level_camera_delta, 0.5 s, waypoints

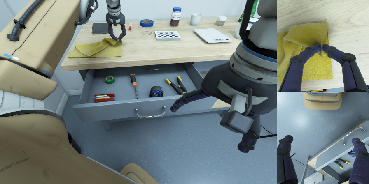R 146 237 121, 0 100 0, -79 0 62, 126, tips 0 -74 146, 0 74 147. L -116 286 683, -5 95 32, 100 6 -2, 0, tips 0 7 146, 0 -10 147. Camera 495, 0 74 68, 100 0 0

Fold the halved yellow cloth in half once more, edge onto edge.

R500500500500500500500 L508509450496497509499t500477487i500534480
